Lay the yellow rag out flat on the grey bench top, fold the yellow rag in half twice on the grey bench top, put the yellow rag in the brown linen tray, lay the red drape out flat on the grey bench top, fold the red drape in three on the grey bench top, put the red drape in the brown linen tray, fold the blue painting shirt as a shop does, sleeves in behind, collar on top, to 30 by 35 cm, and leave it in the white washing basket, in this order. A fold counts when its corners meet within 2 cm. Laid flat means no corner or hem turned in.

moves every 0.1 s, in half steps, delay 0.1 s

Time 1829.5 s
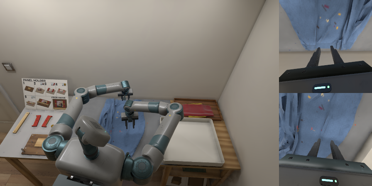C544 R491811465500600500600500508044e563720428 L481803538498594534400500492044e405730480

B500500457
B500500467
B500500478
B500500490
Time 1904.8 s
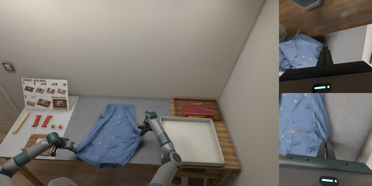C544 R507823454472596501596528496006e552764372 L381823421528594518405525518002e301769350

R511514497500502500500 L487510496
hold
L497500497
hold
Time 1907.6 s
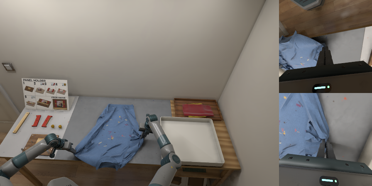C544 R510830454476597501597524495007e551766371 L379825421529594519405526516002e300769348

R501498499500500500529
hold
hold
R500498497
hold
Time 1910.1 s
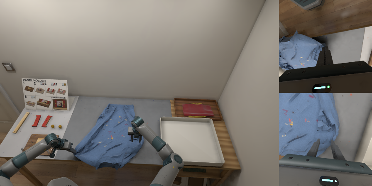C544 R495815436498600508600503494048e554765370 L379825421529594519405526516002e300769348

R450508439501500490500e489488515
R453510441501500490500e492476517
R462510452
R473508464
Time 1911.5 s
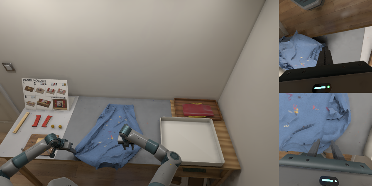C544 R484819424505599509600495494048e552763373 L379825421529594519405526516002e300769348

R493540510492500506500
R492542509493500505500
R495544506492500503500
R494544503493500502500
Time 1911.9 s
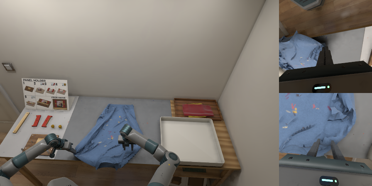C544 R483826426502600504600498494048e549766373 L379825421529594519405526516002e300769348

R497536500494500500500
R499524499
R500512497497500500500
hold
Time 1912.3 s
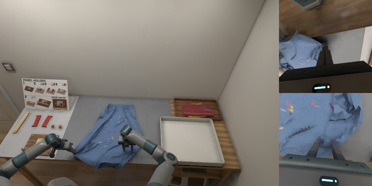C544 R482831427502600501600498494048e547768373 L379825421529594519405526516002e300769348

hold
R501500499
hold
hold
R504500498500500500484
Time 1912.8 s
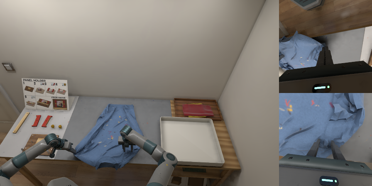C544 R482832427502600500600498494048e547768373 L379825421529594519405526516002e300769348

R507500498
R508500497
hold
hold
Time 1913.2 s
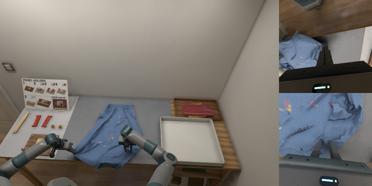C544 R483832427502600500600498495032e547768373 L379825421529594519405526516002e300769348

hold
hold
R506498500501500501484
R510496498
hold
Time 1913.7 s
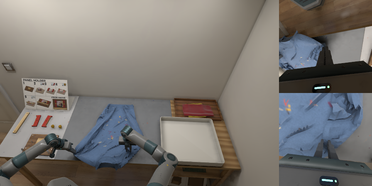C544 R483832427502600500600498494016e548768372 L379825421529594519405526516002e300769348

hold
hold
R501498499
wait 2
R504496498500500500484
R506496500499502499500
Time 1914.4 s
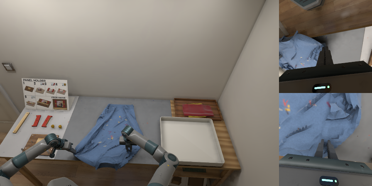C544 R484832427502600500600498495016e549768372 L379825421529594519405526516002e300769348

hold
hold
R501498499
hold
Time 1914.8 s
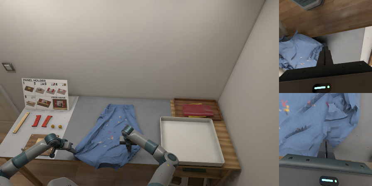C544 R485832427502600499600498494004e548768372 L379825421529594519405526516002e300769348

hold
R503492497
R503484497501502501500
R507476498502506504500
R510470495500510506500
R514466494502514507500
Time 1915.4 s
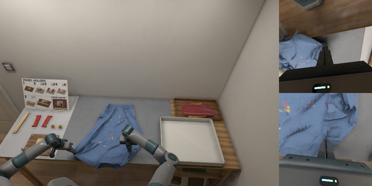C544 R485830427502600500600498492004e549767372 L379825421529594519405526516002e300769348

R515464489500516508500
R516466488500518508500
R518468486499520507500
R522472488499520507500
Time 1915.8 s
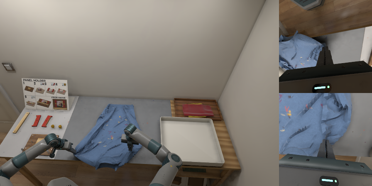C544 R487824426497600501598503483004e555765370 L379825421529594519405526516002e300769348

R523474486498520509500
R522478488499518507500
R518484489
R510490492500508503500
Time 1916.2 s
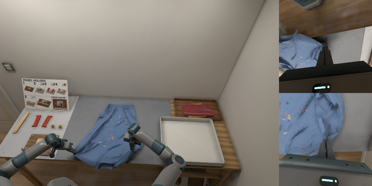C544 R490820424493600500596507473004e558765368 L379825421529594519405526516002e300769348

hold
hold
hold
hold
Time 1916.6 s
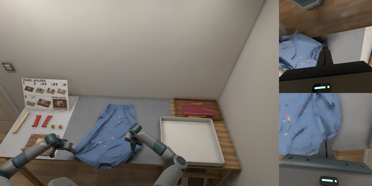C544 R492819423492600501595508470004e560764367 L379825421529594519405526516002e300769348

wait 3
R505496494500504503500
R509496490500508503500 L501498496500498500500
R516494482503516506500 L501496493499494499500
R520496475505522507500 L500496492499490499500
R524496473505528507500 L500496492499490499500
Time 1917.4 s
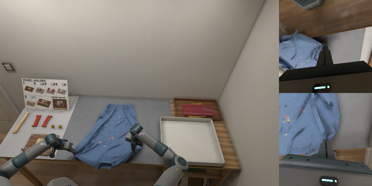C544 R493819422491600502593509465004e563765363 L379825420529594519405526514002e300769348

R526496472505528510500 L501498490499488499500
R527496473506530508500 L501498490500488497500
R526494472506530508500 L500500492500488497500
R524496471506530508500 L500498492500488497500
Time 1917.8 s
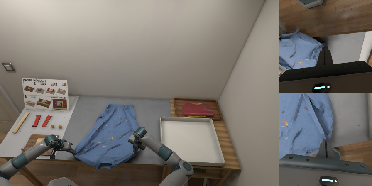C544 R497819418487599507586515451004e570766356 L379825419528594520404527508002e299769346

R523498472506528508500 L501498490500490497500
R521500473508528510500 L501498490500490497500
R520500475508528510500 L501500490500490497500
R517502472508528510500 L500500492500488497500
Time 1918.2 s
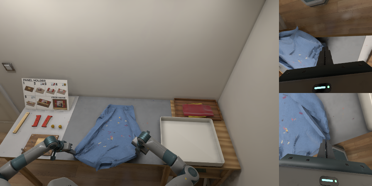C544 R501819413484598513576521438004e576767349 L379825418529593522404529502002e298770345

R516504474508528510500 L500500492500488497500
R516506474509526511500 L500502492500488497500
R516508474510526509500 L500502492500488497500
R516510474512526511500 L500502492500490497500
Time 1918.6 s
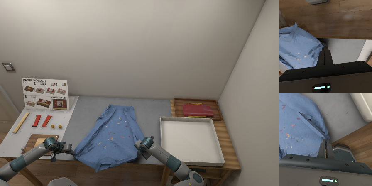C544 R503820410481596521564528429004e581768340 L379826417529593524405530496002e297770343

R514514472512526511500 L500502492501490499500
R513518474512526511500 L500502494503490497500
R512520475513526512500 L500504494503490497500
R510522477513526512500 L500504492501490496500
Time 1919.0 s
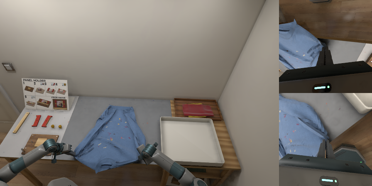C544 R505822406480594529553535423004e585769333 L379826416528592526405531491002e297770342

R510522477515524511500 L500506492501490496500
R509518481512518508500 L500504492
R508514485510514507500 L500502494501494499500
hold
